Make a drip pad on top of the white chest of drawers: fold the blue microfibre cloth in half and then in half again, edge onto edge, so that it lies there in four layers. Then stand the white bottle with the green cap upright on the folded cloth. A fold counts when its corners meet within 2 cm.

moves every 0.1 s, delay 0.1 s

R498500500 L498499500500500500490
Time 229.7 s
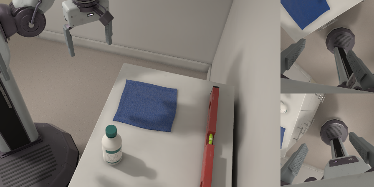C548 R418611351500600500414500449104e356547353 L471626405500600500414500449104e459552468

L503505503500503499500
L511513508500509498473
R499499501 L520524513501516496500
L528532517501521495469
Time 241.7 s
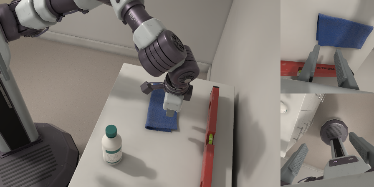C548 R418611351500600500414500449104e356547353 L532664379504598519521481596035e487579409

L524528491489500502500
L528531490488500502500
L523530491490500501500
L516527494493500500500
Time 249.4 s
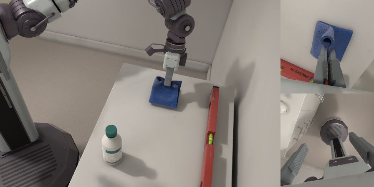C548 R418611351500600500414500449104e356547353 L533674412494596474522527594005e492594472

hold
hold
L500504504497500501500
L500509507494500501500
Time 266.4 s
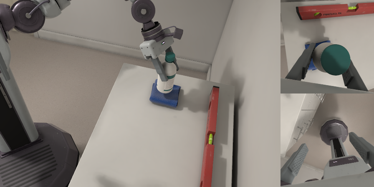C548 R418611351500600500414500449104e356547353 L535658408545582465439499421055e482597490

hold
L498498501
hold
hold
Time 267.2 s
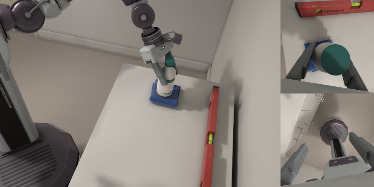C548 R418611351500600500414500449104e356547353 L535662408545582465439500421055e483598490

L498506501
hold
hold
hold
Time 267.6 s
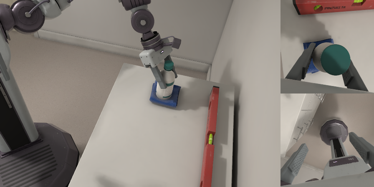C548 R418611351500600500414500449104e356547353 L535665409545582465439500421055e483599490

L499500500500500500510
L499500500500500500505
hold
hold
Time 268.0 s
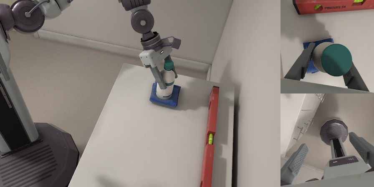C548 R418611351500600500414500449104e356547353 L535666408545582465439500421060e483600490

L498498500500500500512
L498497501
L498497501500500500526
L497496502
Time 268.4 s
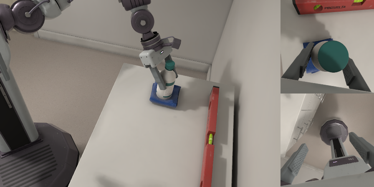C548 R418611351500600500414500449104e356547353 L535666408545582465439500421065e483599490

L496494502500500500517
L492488505
L489481507500500500506
L486475510
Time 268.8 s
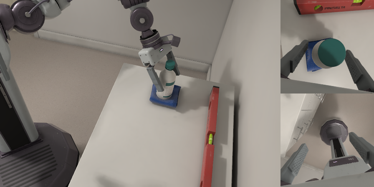C548 R418611351500600500414500449104e356547353 L534664409545582465439499421090e482598491

L484471510
L482467512
L482464512
L482461513
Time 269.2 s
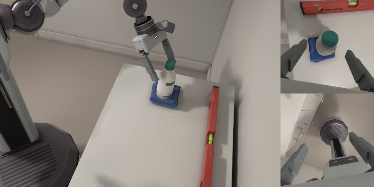C548 R418611351500600500414500449104e356547353 L528653414545582465439500421096e476592495

L482460512
L483463511
L486470509
L491481505
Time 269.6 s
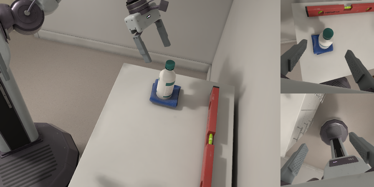C548 R418611351500600500414500449104e356547353 L522638418545582465439500421096e467584499

L496492502
hold
hold
hold
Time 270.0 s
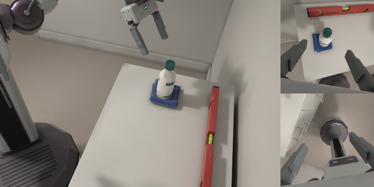C548 R418611351500600500414500449104e356547353 L520634420545582465439499421096e464582500

hold
hold
hold
hold
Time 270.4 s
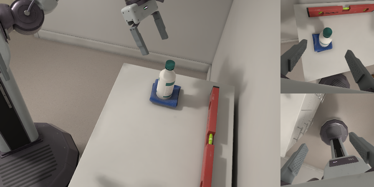C548 R418611351500600500414500449104e356547353 L520634420545582465439499421096e464582500

hold
hold
hold
hold
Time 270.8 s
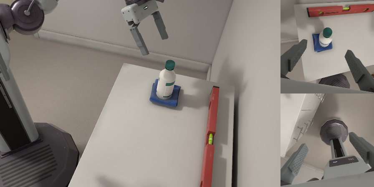C548 R418611351500600500414500449104e356547353 L520634420545582465439499421096e464582500

hold
hold
hold
hold
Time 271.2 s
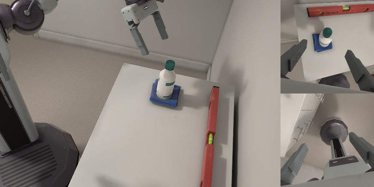C548 R418611351500600500414500449104e356547353 L520634420545582465439499421096e464582500

done
